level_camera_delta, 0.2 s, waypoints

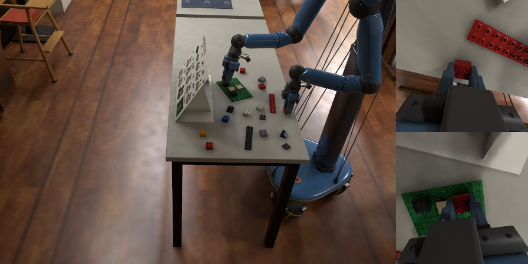R 196 1154 1700, -20 98 -9, -41 0 91, 31. L 501 1181 1481, 0 100 0, -12 0 99, 30. Base. Camera 1203, 2 67 74, 100 -4 0

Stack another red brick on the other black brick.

R499504499500500500469 L500500500500500500470 B500500500
